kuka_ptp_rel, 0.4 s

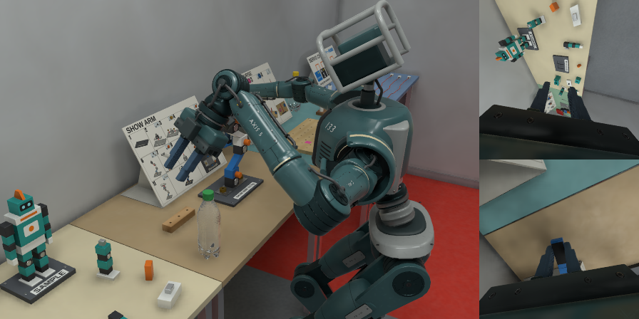R joints 86 58 -96 52 -85 81 112, 522 -538 64, 0 0 -100, -88 48 0, 21. L joints 126 75 -84 105 81 -106 78, 435 444 405, 52 25 -82, -74 61 -28, 36. Torso joints 275. Base. Camera 131 1344 861, 17 -89 -42, -98 -19 0

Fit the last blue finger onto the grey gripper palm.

R: PTP_REL {A1 4.08, A2 8.91, A3 0.76, A4 15.91, A5 -2.14, A6 3.90, A7 7.15}
R: GRIP(0.0)
L: PTP_REL {A1 -0.02, A2 -0.05, A3 -0.01, A4 -0.04, A5 -0.01, A6 0.01, A7 0.01}
